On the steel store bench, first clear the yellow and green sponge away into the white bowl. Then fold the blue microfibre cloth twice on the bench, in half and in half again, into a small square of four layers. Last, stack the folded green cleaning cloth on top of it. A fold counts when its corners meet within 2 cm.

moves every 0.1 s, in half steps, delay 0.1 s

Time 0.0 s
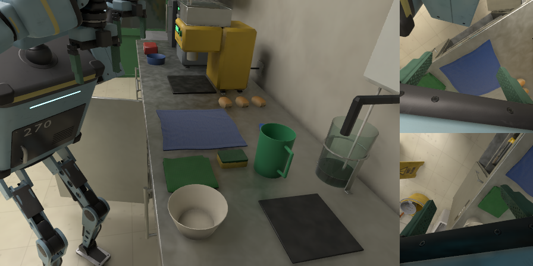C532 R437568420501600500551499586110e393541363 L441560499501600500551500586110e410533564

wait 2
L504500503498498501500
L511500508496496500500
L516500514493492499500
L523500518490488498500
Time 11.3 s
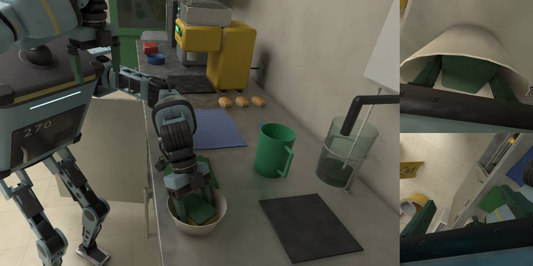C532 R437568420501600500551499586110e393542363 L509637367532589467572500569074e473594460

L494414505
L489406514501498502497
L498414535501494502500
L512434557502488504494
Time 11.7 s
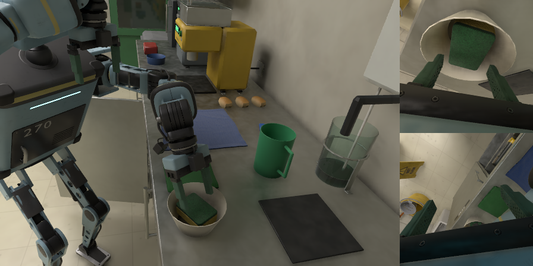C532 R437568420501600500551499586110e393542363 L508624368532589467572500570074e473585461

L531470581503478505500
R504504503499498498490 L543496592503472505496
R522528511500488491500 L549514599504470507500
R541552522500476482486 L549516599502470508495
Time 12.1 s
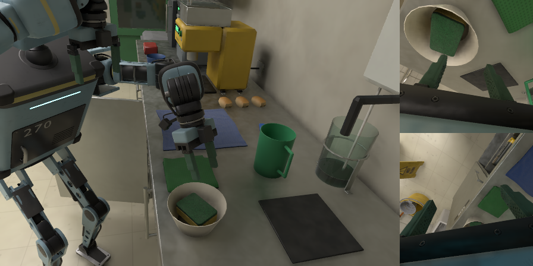C532 R437568420501600500551499586110e393542363 L512612382534590472563501578063e479581473

R549564524498470479500 L549516599502470508500
R550564526498468479490e521526498 L547514599504472507496
R548566527498468479500 L546514598503472505500
R548564527500470478491 L546514598503470505496
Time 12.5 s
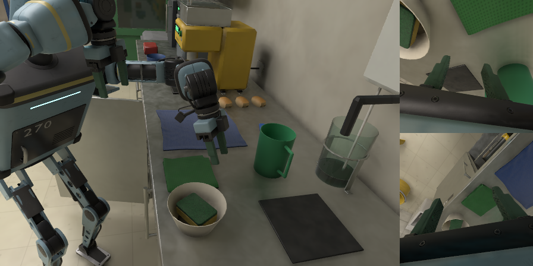C532 R446579424513599500535495594085e398547362 L523616403534592480544503590055e484583488

R548564527500470478500 L546514598502470508500
R549562529499470476490 L548514597502470508495
R549564529499470476500 L546514598503470505500
R548564527500470478491 L546514598503470505496
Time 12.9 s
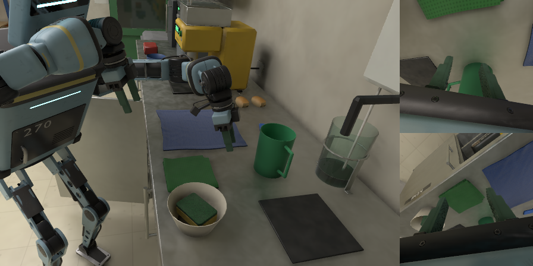C532 R457594431531595505508492599062e403555362 L535619426533594490520503598046e486584501

R548562527498468479500 L546514598501470506500
R549562529498468479490 L546514598502470508496
R547564530500470478500 L546512598504472507500
R546562528500470478493e516542501 L544516594503472505500
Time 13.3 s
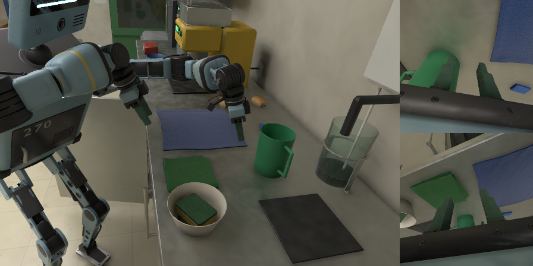C532 R468608437544589512483495598042e408565362 L545622448530595498498502600038e486586512

R544562529500472478500e515540503 L539528579502476504500
R542560532500478482500 L530542561502480504500
R536558531500488491500 L516558535
R531556529500496496500 L506560512500496500497
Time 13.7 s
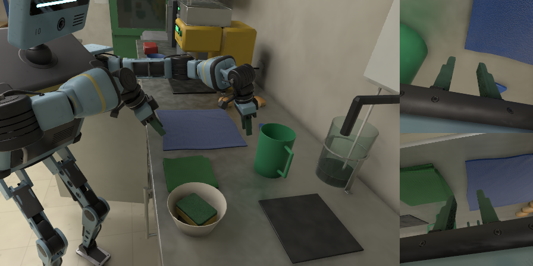C532 R477621444553582522463499593035e412574364 L553628465526596505480500598038e486588517

R527554531 L500538500
R523550531 L499512498
R514530518
hold
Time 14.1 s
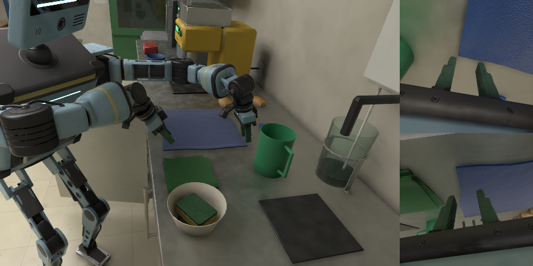C532 R483632449554581523461500592035e416581370 L554636466526596505478500598035e486592519

R500500500
hold
R500502500 L500502500
R497512499499500503500 L499510498
R495522498498500505500 L498520496
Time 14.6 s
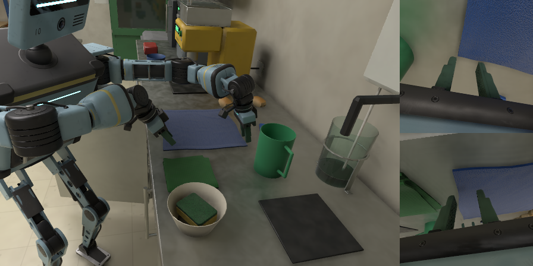C532 R484635451555581523462500592035e417582371 L554636466526596505478500598035e486592519

R493528499497500508500 L497526495
R492526497497500506500 L497524495
R495516498497500504500 L498516496
hold
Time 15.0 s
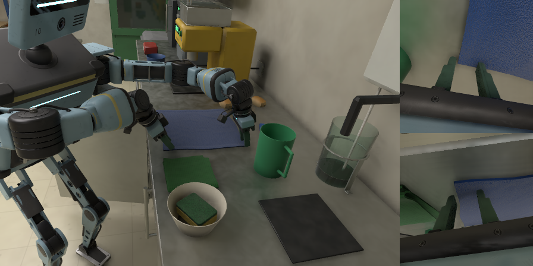C532 R482640451551584521462500592035e417584372 L553641465526596505478500598035e486594519

hold
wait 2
R503502501
R503504501 L500504500
R503506501 L500506500
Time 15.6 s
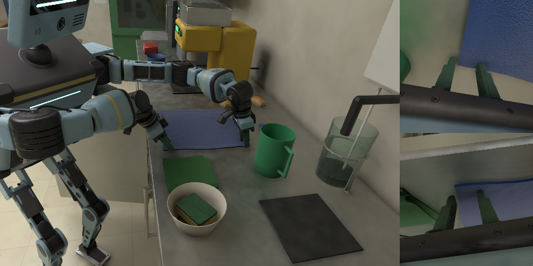C532 R482641451550584521462500592035e417584372 L553641465526596506478500598035e486594519

R503506501
R505506502
L502508499
R503506501
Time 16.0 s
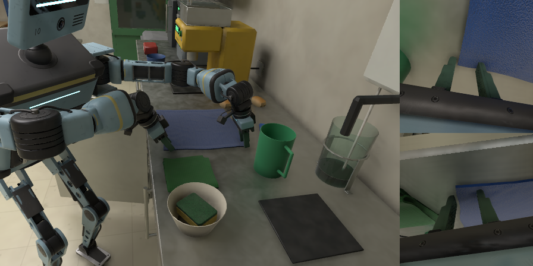C532 R483641451551584521462500592035e418585373 L553641465526596506478500598035e486594519

hold
hold
R500506500500500500485 L500506500500500500490
L502508499500500500490
L502508499498500501493
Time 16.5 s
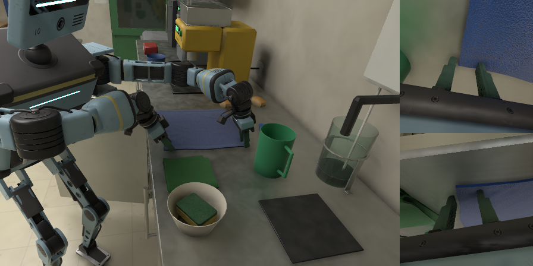C532 R483641451551584521462500592035e417585373 L553641465526596506478500598034e486594518

L502506499
R504508498
L502508499
hold
hold
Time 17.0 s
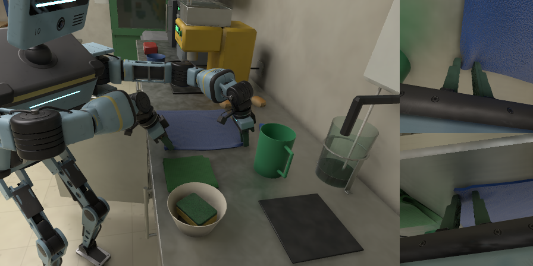C532 R483641451551583521462500592020e417585373 L553642465526596506478500598020e486594518

hold
R502508499
hold
hold
hold
R503510501
hold
R502508499
hold
hold
hold
R502510499
hold
hold
hold
R502508499
hold
hold
hold
R502510499
hold
hold
hold
R502508499
hold
hold
R502510499
hold
hold
hold
R502508499
hold
hold
R502510499
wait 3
R502508499 L502510499
hold
R502510499 L502508499
hold
hold
R502508499498500501490 L502508499500500500490
R502510499498500501490 L502508499500500500490
R502510499498500501491 L502508499500500500490
R502508499499500503494 L502508499498500501495
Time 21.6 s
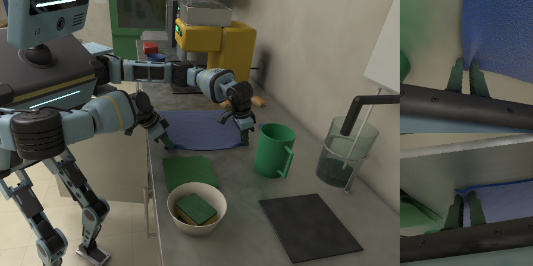C532 R483641451551583521461500592011e418585373 L553642465526596506478500598011e486594518

R502510499499500503495 L502508499498500501495
hold
hold
hold
R501508497498500501490 L502508499500500500490
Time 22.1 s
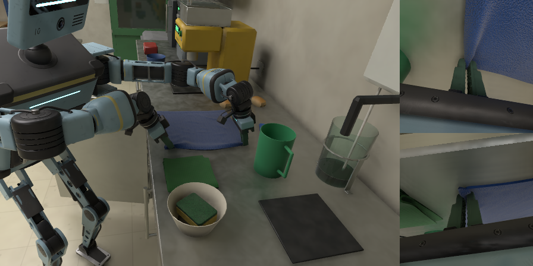C532 R483641451551584522461500592005e418585373 L553642465526596505478501598006e486594519

hold
R502510499
hold
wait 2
R501484497 L502482499502500499500
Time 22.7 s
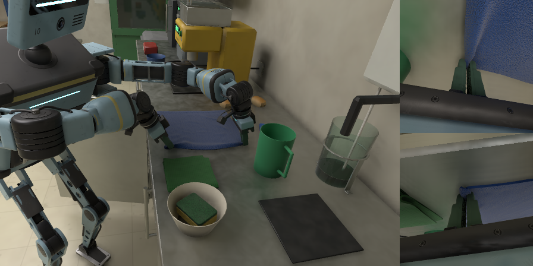C532 R483641451551584521462500592005e418585373 L553642465526596505478500598005e486594519

R502458495 L503456496501502497500
R502438495 L503438494502502495500
R500434491 L501434493502500495500
R502430487 L502430490503500492500
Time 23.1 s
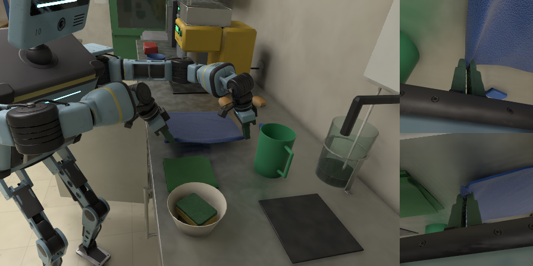C532 R483634450550584521462500592005e417581373 L554634465528596506479500598005e486591518

R504428482 L505426488503500489500
R504426482 L504426487502500487500
R503426480499500503500 L504426487502500487500
R504428482 L504428487503500489500
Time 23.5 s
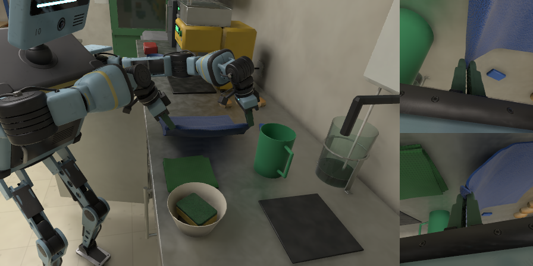C532 R484618447550584521462500592005e415574371 L554618462535593508479500598005e486584516

R506430481500500500500 L504430487502498490500
R504434482 L503432485502500490500
R502438483 L502438487503500492500
R503460492 L501462493
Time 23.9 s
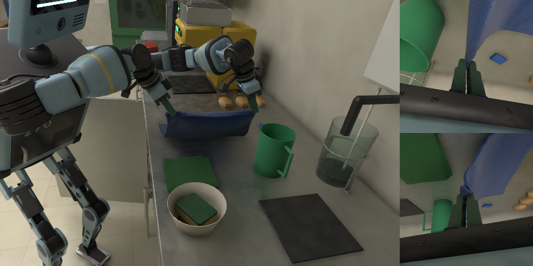C532 R485601442550584520462500592005e413567370 L555601459543590510478500598005e485577511

R501486497 L501488497501500497500
L503500501
hold
L500500500
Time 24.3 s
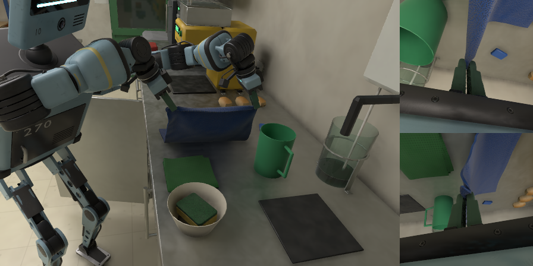C532 R486598442550584520462500592005e412565370 L555598458544589510478500598005e485575509

hold
hold
hold
R497526511508498503500 L497528511498500505500
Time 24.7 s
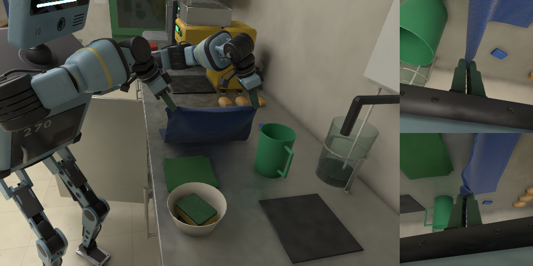C532 R486598442550584520462500592005e412565370 L555598458544589510478500598005e485575509

R491550522514496506500 L489556522497500508500
R488558538518494509500 L485566537498500510500
R485550549521492510500 L484556547497500511500
R480548558523492510500 L478550554497500511500
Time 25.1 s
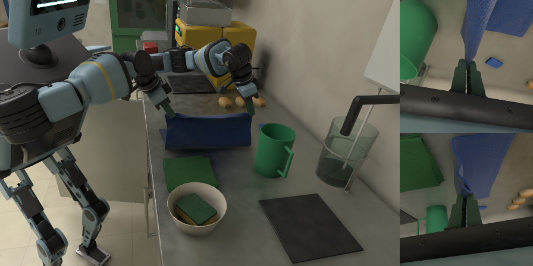C532 R484607448545584531459489591005e413571369 L553609464539592509478499598005e485579516

R479546560523492510500 L478548557498500513500
R482548557521494510500 L481550555498500513500
R484550551520494508500 L483552549497500511500
R485552549520494508500 L483554545498498510500
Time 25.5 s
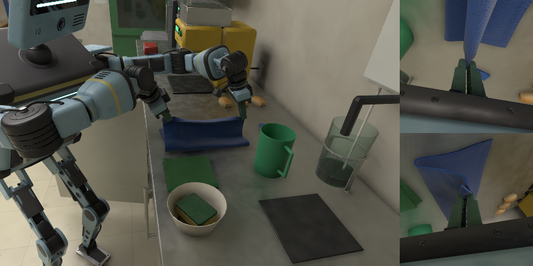C532 R480618460538580546456472585005e416582371 L549619476531595507478500598005e484585528

R486552543517494507500 L483554541498498510500
R489550535513496504500 L486550534
R490548528511496503500 L491548530498500505500
R492546524509496504500 L491546525498500505500
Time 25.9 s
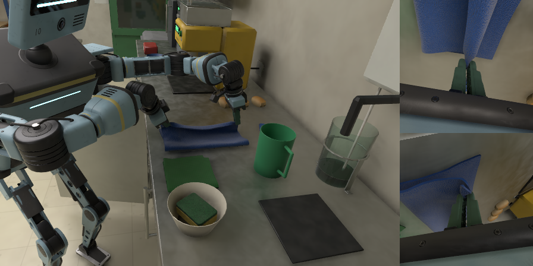C532 R477629469532576556455460580005e418592373 L546631484526596506477500597005e481590537

R493544522507498505500 L492544520
R496526513505500502500 L495528512499500503500
hold
R499500498
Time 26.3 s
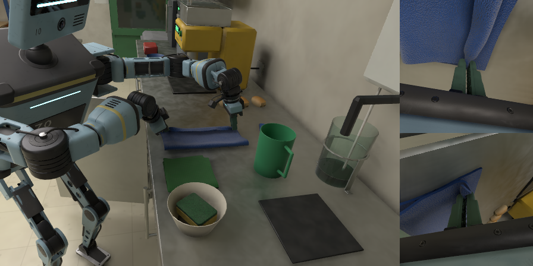C532 R476636472530574560454456577005e418599374 L544638487523597505478500597005e480594541

hold
hold
R501496502505496504500 L502502499
R500492504508496507522 L502504499500500500522
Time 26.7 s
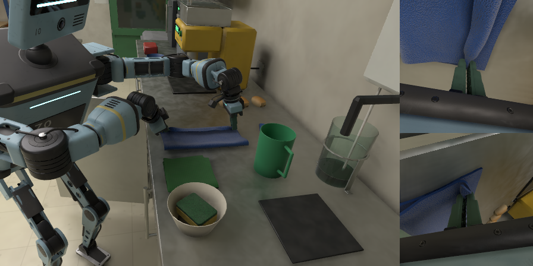C532 R476636472530574560454455577005e418599374 L544638487523597505477500597005e480594542

R500494504
hold
hold
R499498503503498501500 L499500503
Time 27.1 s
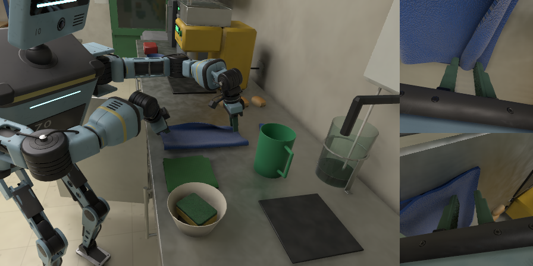C532 R476635473527573563455452575027e418601374 L545638487523597505477500597027e480594541

R496498518511498499500e500506500 L495500516
R492498533519498497500e498522501 L492500531
R491494539522498495500e496532502 L492496540
R492486536521500493500 L492488536
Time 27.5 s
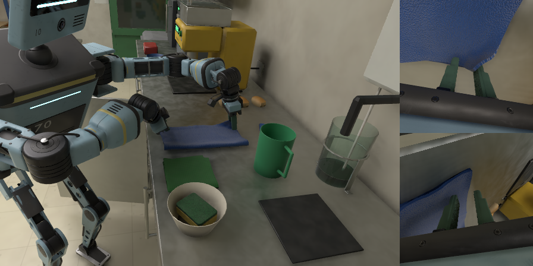C532 R475634477527568569453447571027e418603374 L544638491523597505477500597027e478594544

R494470523515500494500 L494470523
R496452509 L497456511500496500503
R486436478502500499500 L501462493496476502500
R475432448 L507480478494454505503e518484466
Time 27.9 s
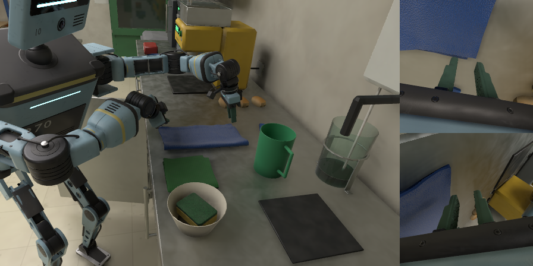C532 R473626481529559576451441564027e418604375 L543632496523597506474501597030e476592548

R468444422496502500500 L509488470492442506500
R463464411488502499500 L510488468492440506503
R460482406483504498500 L509488470492440506500
R458492402483504498500 L509488470492442506504
